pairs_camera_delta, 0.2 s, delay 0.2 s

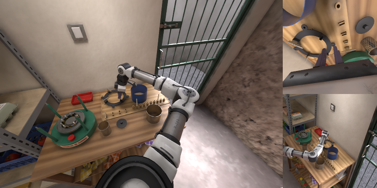R -162 12 698, -29 70 65, 16 71 -69, 23. Base. Camera 614, 0 -73 -68

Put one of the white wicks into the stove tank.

position x=+101 y=-3 z=-30 rotation rx=+0.7 ry=+6.0 rz=-12.4 | base forward=+0 left=+0 turn_left=+0.0
